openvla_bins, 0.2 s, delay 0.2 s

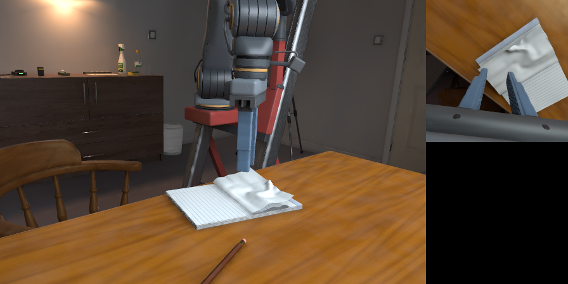R 66 40 707, -3 97 23, -29 21 -93, 38. Camera 264, 3 -97 -24

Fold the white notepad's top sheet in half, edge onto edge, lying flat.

128 136 131 128 128 128 77
